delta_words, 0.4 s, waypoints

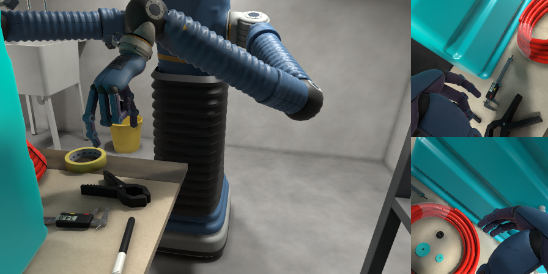R -512 175 634, 0 100 0, -14 0 -99, 116, tips 15 -27 139, 23 111 142, 6 111 142, -11 111 137. L -170 244 566, 0 100 0, 42 0 91, 65, tips 15 14 141, 15 -97 142, 6 -34 81, -9 -31 71. Camera 379, 2 41 91, 100 -4 0

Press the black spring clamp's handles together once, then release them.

R right 0 tipaway 0 L left 39 down 40 near 2 close 17t499484505i500515500m501500497r500500496
